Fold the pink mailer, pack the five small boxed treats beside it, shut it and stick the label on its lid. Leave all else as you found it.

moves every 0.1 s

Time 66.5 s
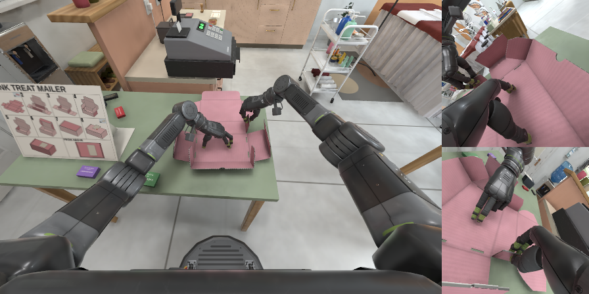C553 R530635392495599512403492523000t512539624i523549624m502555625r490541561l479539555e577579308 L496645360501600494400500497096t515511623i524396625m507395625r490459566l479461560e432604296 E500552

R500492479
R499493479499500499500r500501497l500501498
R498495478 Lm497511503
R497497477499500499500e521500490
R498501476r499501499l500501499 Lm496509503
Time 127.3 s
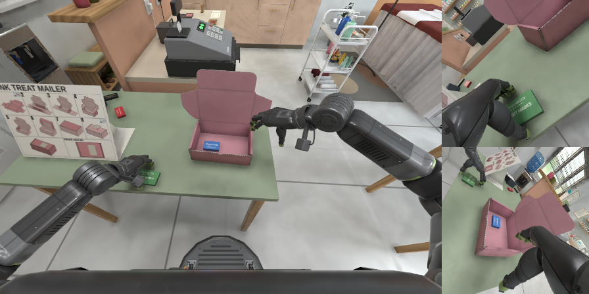C553 R540610348496597523417484553096t515488623i521603625m504606625r487606622l473601604e619582275 L427645327507600500482501402086t515504624i521403626m504403626r488403622l472403606e377600234 E500552

hold
Lt500497500i500502500m500503500r500502500l500504502
Lt500495500i500504500m500504500r500503500l500505502
Lm500504500r500504500l500505502
Lt500494500i500503499m500504499r500504500l500505501
Lt500493501i500503500m500504500r500504500l500505501
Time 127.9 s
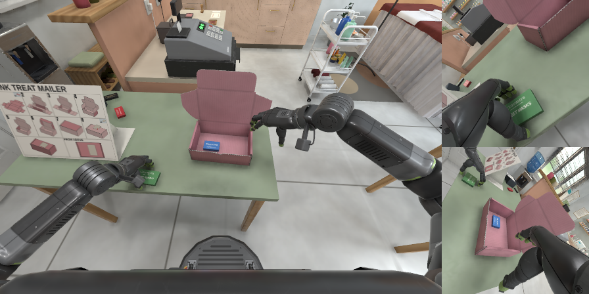C553 R540610348496597523417484553096t515488623i521603625m504606625r487606622l473601604e619582275 L427646327507600500482501402081t515503624i521407626m504408625r488407622l473411609e377600234 E500552

Lt500493501i500504500m500505500r500504500l500503500
Lt500492500i500506500m500505500r500504500l499500499
Lt500493501m500505500r500504500l499497498
Lt500493500i500505500m500505500r500504500l499497498
Lt500493500i500505500m500505500r500504500l499496498
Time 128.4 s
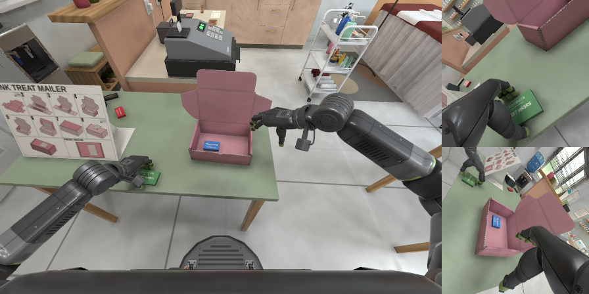C553 R540610348496597523417484553096t515488623i521603625m504606625r487606622l473601604e619582275 L427645326507600499482501402071t515500624i521414625m504415625r488413622l473418611e377600234 E500552

Li500505500m500505500r499504500l499492498
Lt500492501i500505500m500505500r499505500
Lt500492501i500505500m500505500r500505500
Li500505500m500505500r500505500
Lt500493500i500505500m500505500r500505500
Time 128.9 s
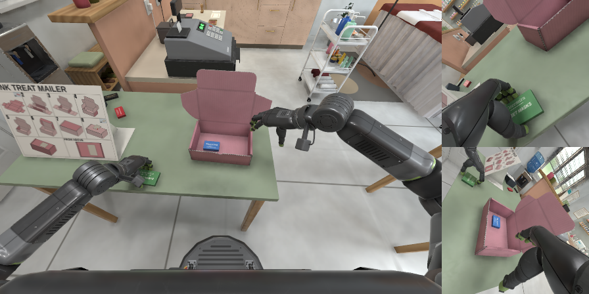C553 R540610348496597523417484553096t515488623i521603625m504606625r487606622l473601604e619582275 L427645326507600499482501402060t515497624i521421625m504422625r487419622l472410609e377600234 E500552

Li500505500m500505500r500505500
Li500505500m500505500r500506500
Lt501497500i500501500m500501500r500507500
Lt501492501i500501500
Lt501486500i500503499m500501499r500502499
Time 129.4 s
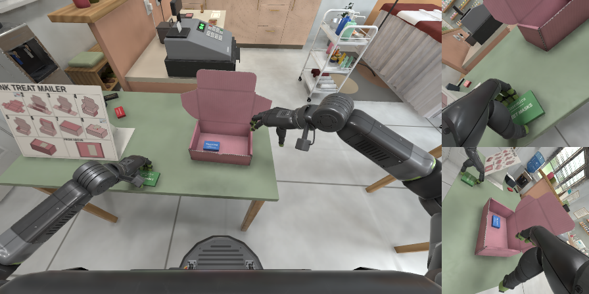C553 R540610348496597523417484553096t515488623i521603625m504606625r487606622l473601604e619582275 L427645327507600500482501402056t515497624i521426625m504426626r487428622l472410609e377600234 E500552

L501500499t501483500i500505499m500503499r500502499
L501495500t500485500i500504499
L501486500t500485500i500505499m500504499
L500472500i500506499
L500466500
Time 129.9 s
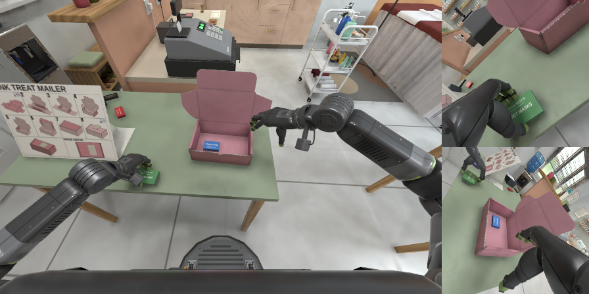C553 R540610348496597523417484553096t515488623i521603625m504606625r487606622l473601604e619582274 L427640326507600500482501402054t515495624i521426625m504426625r487427622l472410609e376598234 E500552

L500476500
L500490500
hold
hold
R515499485497507500500t500503501i500498500m500497500r500497500l499496502 L510484504
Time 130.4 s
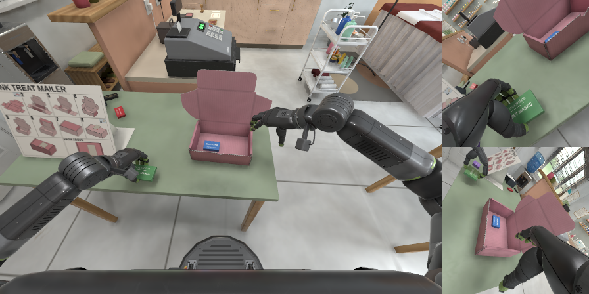C553 R540610348496597523417484553096t515488623i521603625m504606625r487606622l473601604e619582275 L427634326507600500482501402054t515495624i521426625m504426625r487427622l472410609e374595236 E500552

R530499469494515501500t500508501i500493500m500491500r500492500l500495503 L522470509
R540499460493519501500t500511501i500491500m500488500r500489500l500495503 L538471514
R541500459493519501500t500512500i500493499m500488500r500489499l500495502 L548484517500499500500t498486499
R540500460492519501500t500503500i500503499m500499500r500495500l500499501 L553491520
R540500460492519501500t500515501i500495501m500496500r500495500l500498501 L552493522
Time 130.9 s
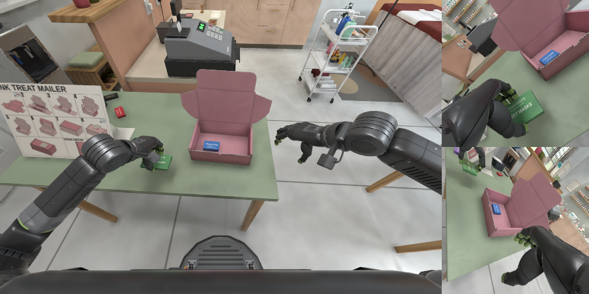C553 R559611328500599512437490577077t515501624i521593626m504593625r487593622l473592608e632569254 L445624334507600500483501402054t515495624i521426625m504426625r487427622l472410609e386606255 E500552

R538499461492518501500t500503500i500496500m500496500 L551492521
R536500462492517500500t500513500i500493500m500496500 L551492520500499500500
R523500475495511500500t500496499i500503499 L549492519
R509500490498505500500t500500499i501500500m500498500 L549492520
Rt500494500i500501500m500499500 L548493521
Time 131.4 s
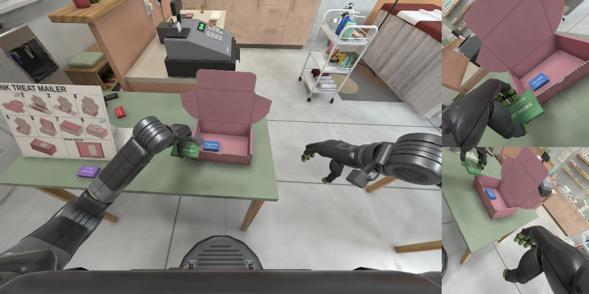C553 R573611313500600503457497590068t515508624i521590626m504590625r487590622l473591609e636546236 L471621344506600500484501401054t514495624i521426625m504426625r487427622l472410609e409613277 E500552

Ri500499500 L549493521
Rt500497500 L549494520500499500500
L549494519e542491527
L549495519e536483529
L549496520501499499500e535481526
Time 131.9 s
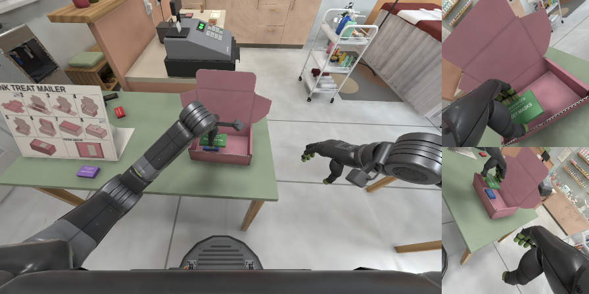C553 R573611313500600503457498590070t515504624i521589626m504589625r487590622l473591609e636546236 L497618354506600500484500401054t514495624i521426625m504426625r487427622l472410609e431609291 E500552

L547504519e537486517
L542515517
L529529511
L515539507
L504547501
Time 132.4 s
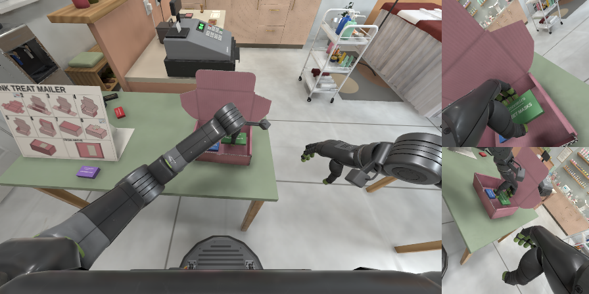C553 R573611313500600503457498590070t515504624i521589626m504589625r487590622l473591609e636546236 L515628361506600500485501401054t514495624i521426625m504426625r487427622l472410609e444606295 E500552

L500548498
L498538497
L498523499
L498510499
hold
